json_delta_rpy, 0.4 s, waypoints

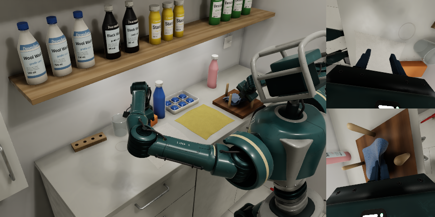R 460 -403 62, 45 -37 -81, -88 -2 -48, 4. L 521 242 133, 0 -6 -100, 100 -7 0, 54. Base. Camera -288 839 916, 63 -55 -56, -66 -75 0

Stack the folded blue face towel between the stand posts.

{"right": {"position": {"x": -9.5, "y": -0.5, "z": 7.4}, "rotation": {"roll": -0.2, "pitch": 0.6, "yaw": 0.0}, "grip": 0.00}, "left": {"position": {"x": -0.1, "y": -0.3, "z": 0.0}}, "base": {"forward": 0.0, "left": 0.1, "turn_left": 0.0}}
